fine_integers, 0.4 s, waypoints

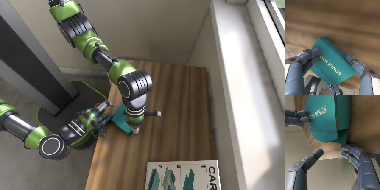R 476 47 778, 4 73 -68, -4 -68 -74, 45, tips 0 -32 146, 12 30 147, -12 30 146. L 594 91 787, -12 22 -97, 51 -83 -25, 65, tips 0 42 146, 12 -41 146, -12 -41 146. Base. Camera 734 -75 1380, -27 39 -88, 82 58 0
47554,4740,77817,-23143,628,-227,4502,0,-3177,14558,1152,3025,14661,-1152,3044,14627,59408,9065,78721,-27855,-7832,883,6543,0,4177,14573,1152,-4071,14637,-1151,-4082,14622,0,0,0

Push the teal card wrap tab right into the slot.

49043,5061,78417,-24125,1119,-1556,4505,0,-3134,14475,1152,3028,14730,-1151,3080,14634,59191,9249,78132,-27990,-7820,898,6196,0,4166,14515,1151,-3938,14725,-1151,-3580,14723,43,-17,-3
